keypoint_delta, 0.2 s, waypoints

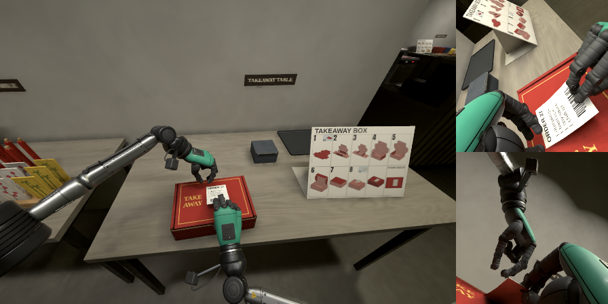R -29 460 307, -16 38 91, -4 -92 38, 0, tips 15 41 123, 24 51 125, 7 51 125, -10 42 56, -22 41 51. L -80 443 389, -3 100 -1, -96 -3 -26, 12, tips 15 -33 125, 24 -60 125, 6 -60 125, -10 -40 66, -21 -39 59. Base. Head -5 35. Camera 1367, 0 63 78, 100 -1 0

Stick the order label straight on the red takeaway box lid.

R500500501500507495500508496t501513495i498491496m499493496r500501500l500500500 L511502500504501502496501499t500500500i500501500m500500500r500500500l500500500 B500500500
